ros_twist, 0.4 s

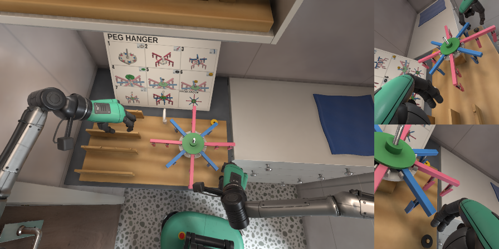R 371 66 69, -1 1 -100, 98 -20 -1, 38, tips 15 20 124, 23 73 125, 7 73 125, -10 41 66, -22 39 60. L 441 437 186, -2 1 -100, -48 88 1, 35, tips 15 -22 124, 24 -72 125, 6 -72 125, -10 -40 66, -21 -39 59. Base. Camera 257 215 747, 40 2 -92, 18 -98 6

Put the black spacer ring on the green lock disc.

right_twist: {linear: {x: 0.004, y: -0.008, z: -0.066}, angular: {x: 0.00, y: 0.00, z: 0.00}}
right_gripper: {position: 0.038}
right_thumb: {thumb_x: 0.000, thumb_y: 0.000, thumb_z: 0.000}
right_index: {index_x: 0.000, index_y: 0.000, index_z: 0.000}
right_middle: {middle_x: 0.000, middle_y: 0.000, middle_z: 0.000}
right_ring: {ring_x: 0.000, ring_y: 0.000, ring_z: 0.000}
right_little: {little_x: 0.000, little_y: 0.000, little_z: 0.000}
left_twist: {linear: {x: 0.000, y: 0.000, z: 0.000}, angular: {x: 0.00, y: 0.00, z: 0.00}}
left_gripper: {position: 0.035}
left_thumb: {thumb_x: 0.000, thumb_y: 0.000, thumb_z: 0.000}
left_index: {index_x: 0.000, index_y: 0.000, index_z: 0.000}
left_middle: {middle_x: 0.000, middle_y: 0.000, middle_z: 0.000}
left_ring: {ring_x: 0.000, ring_y: 0.000, ring_z: 0.000}
left_little: {little_x: 0.000, little_y: 0.000, little_z: 0.000}
cmd_vel: {linear: {x: 0.000, y: 0.000}, angular: {z: 0.000}}
